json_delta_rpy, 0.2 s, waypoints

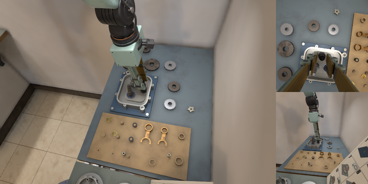R 641 -364 103, 0 -14 -99, -100 0 0, 33. Camera 213 -510 733, 50 20 -84, 23 -97 -10

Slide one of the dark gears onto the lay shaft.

{"arm": {"position": {"x": 0.0, "y": 0.0, "z": 5.0}}}
